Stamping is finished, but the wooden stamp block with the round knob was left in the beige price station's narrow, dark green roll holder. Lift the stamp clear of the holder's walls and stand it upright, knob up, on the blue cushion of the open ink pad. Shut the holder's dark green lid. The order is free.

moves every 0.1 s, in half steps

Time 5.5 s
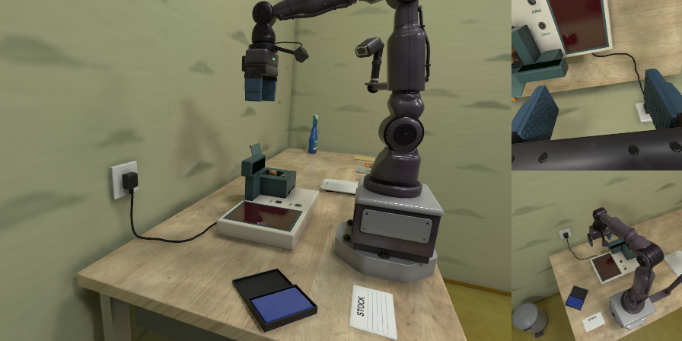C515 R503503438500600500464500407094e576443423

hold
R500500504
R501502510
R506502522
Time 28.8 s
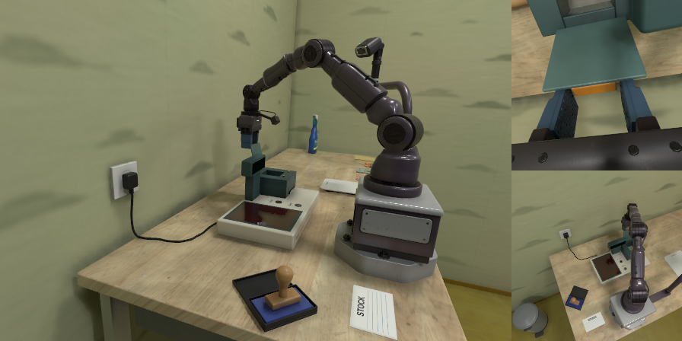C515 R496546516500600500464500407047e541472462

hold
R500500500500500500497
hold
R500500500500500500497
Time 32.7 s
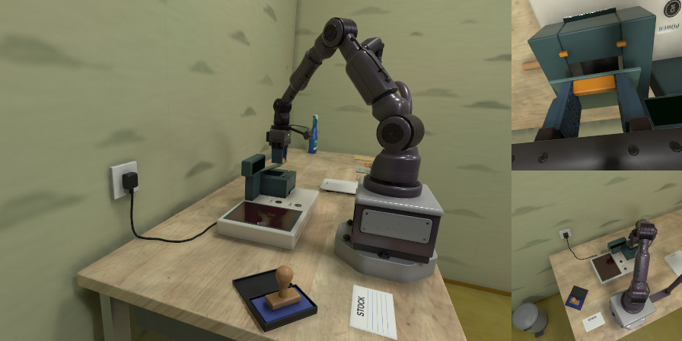C515 R523557506500600500464500407040e553460457

R504516497
R503512499
R503508499
R501506498
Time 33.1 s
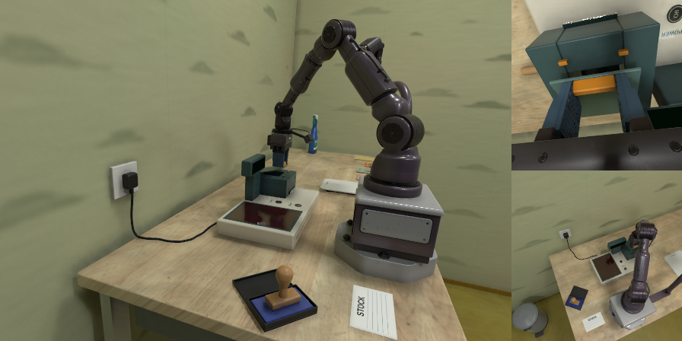C515 R524560505500600500464500407040e553460458

R501504498
R500502500
hold
R500500500
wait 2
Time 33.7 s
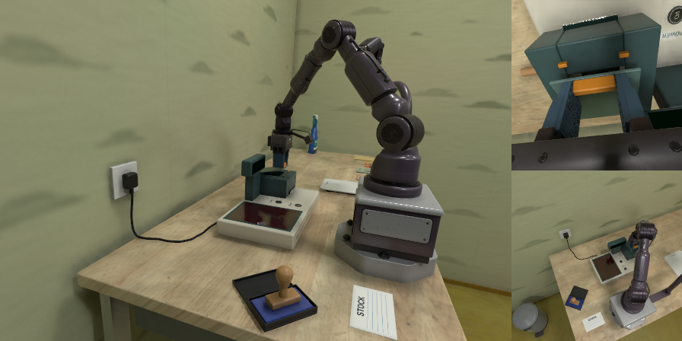C515 R524560505500600500464500407040e553461458

R500504500
R500506500
R500508500
R500508500
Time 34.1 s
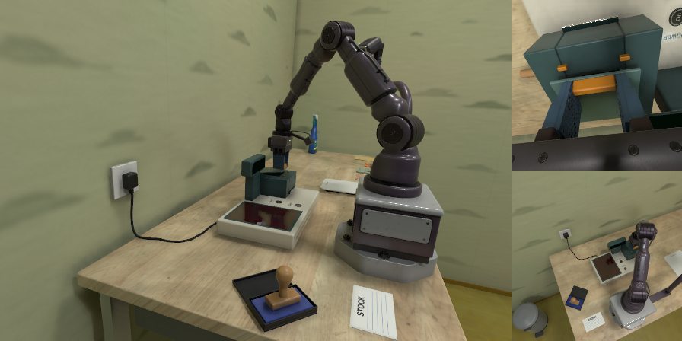C515 R525561505500600500464500407040e552461458

R500510500
R500510500
R499508502
R497506501
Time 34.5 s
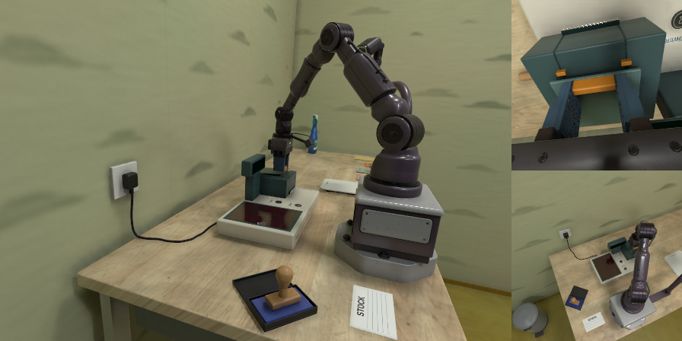C515 R525563505500600500464500407040e552462459

R497506501
R497508501500500500500
R497508501
R497506501
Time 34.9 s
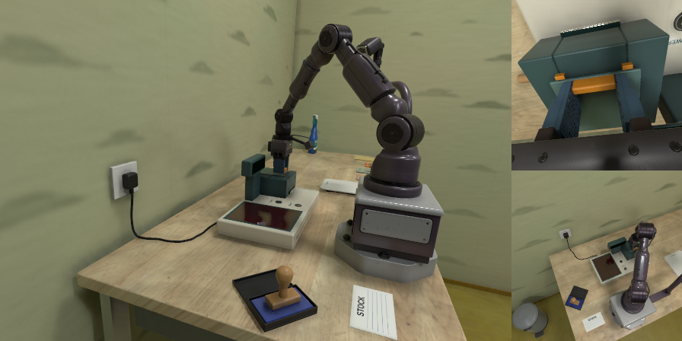C515 R525565505501600500464500407040e551463460

R496504503
R496504503
R496502503
R499504502
R499504502
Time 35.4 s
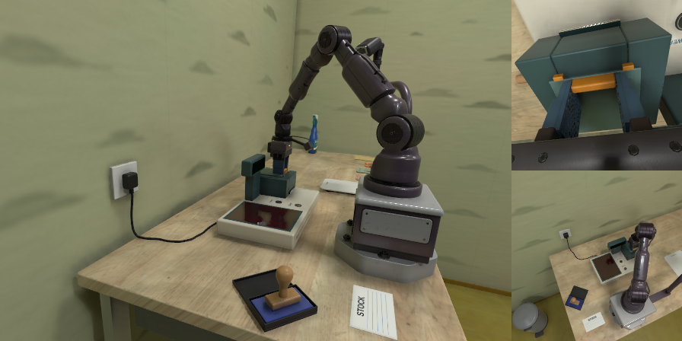C515 R524566505500600500464500407040e551463460

R500506500
hold
R500506500
R500508500
R500508500
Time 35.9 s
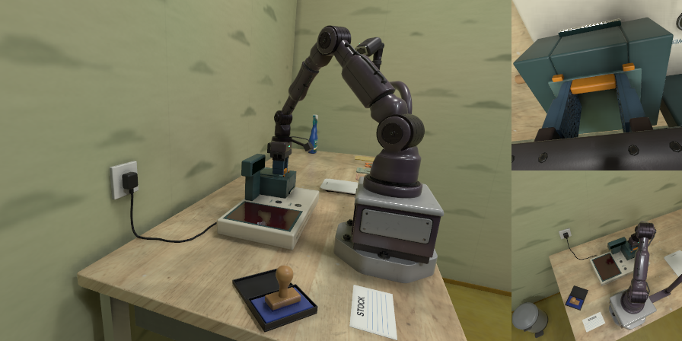C515 R524566505500600500464500407040e551463461

R500500500
hold
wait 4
R500500500500500500510
hold
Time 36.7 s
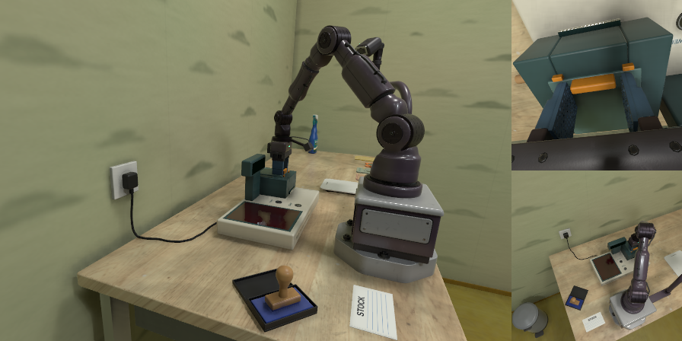C515 R524566505500600500464500407050e551463461

hold
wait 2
R500492500
R501484498500500500503
R501470498
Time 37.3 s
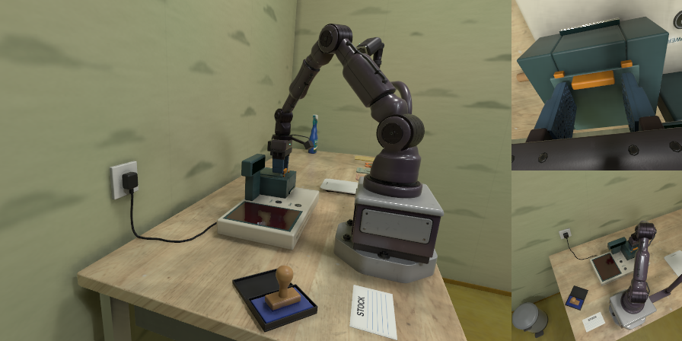C515 R525564505500600500464500407053e551463460

R501458498500500500512
R500450496
R500446491500500500510
R503446490
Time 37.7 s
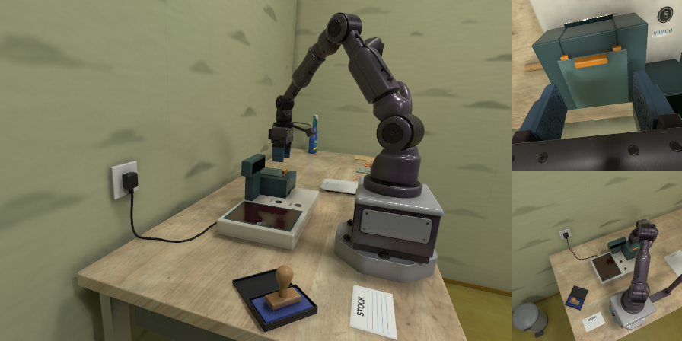C515 R525552504500600500464500407073e555457455

R503446490500500500511
R501448489
R501448487498500499510
R503450483
